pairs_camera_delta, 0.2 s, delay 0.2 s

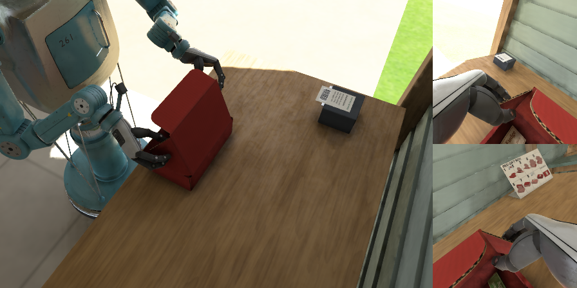R -136 14 900, 83 17 53, 8 91 -42, 31, tips 15 25 125, 21 69 126, 4 73 126. L -9 -168 1030, 28 96 -4, -88 24 -40, 17, tips 15 -31 124, 21 -63 126, 4 -63 126. Base. Camera 1689, 0 -58 -81

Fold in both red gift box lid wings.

R: position x=-3 y=+0 z=+0 rotation rx=+0.0 ry=+0.1 rz=+0.2 grip=-10 thumb thumb_x=+0 thumb_y=+8 thumb_z=-1 index index_x=+0 index_y=-4 index_z=+0 middle middle_x=+0 middle_y=+0 middle_z=+0 | L: position x=-1 y=+1 z=-1 rotation rx=+0.0 ry=+0.3 rz=+0.4 grip=-9 thumb thumb_x=+0 thumb_y=-6 thumb_z=+0 index index_x=+0 index_y=+6 index_z=+0 middle middle_x=+0 middle_y=-1 middle_z=-1 | base forward=+0 left=+0 turn_left=+0.0
